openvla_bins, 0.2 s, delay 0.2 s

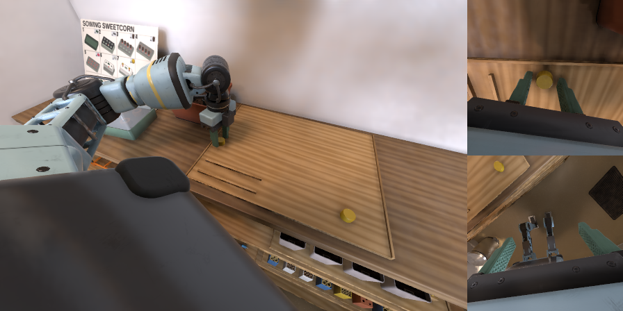R 238 119 74, 0 67 74, 70 53 -48, 110. L -44 -56 565, 0 67 74, 58 -60 55, 43. Base. Head 46 48. Camera 406, 0 -67 -74

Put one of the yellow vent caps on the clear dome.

128 128 128 128 128 128 255 128 129 129 128 128 128 0 128 128 128 128 128
